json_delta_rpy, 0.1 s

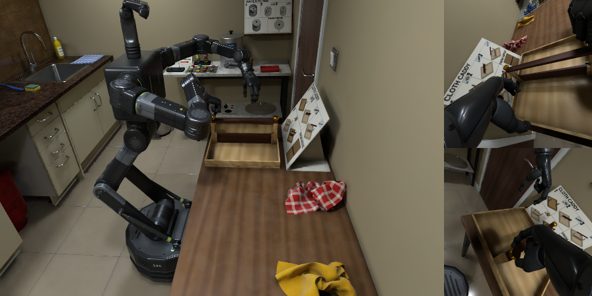R 322 49 165, 0 1 -100, 84 54 0, 6, tips 2 33 124, 27 63 125, 6 44 70, -10 42 62, -22 41 56. L 499 215 189, 0 0 -100, -54 84 0, 69, tips 15 -5 125, 24 -89 125, 6 -89 125, -10 -41 66, -22 -39 60. Base. Camera 540 -1289 833, -11 84 -54, 99 11 -4

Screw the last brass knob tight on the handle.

{"right": {"grip": 0.00, "thumb": {"thumb_x": 1.3, "thumb_y": 0.0, "thumb_z": -0.3}, "index": {"index_x": -1.2, "index_y": 0.1, "index_z": -0.3}}}
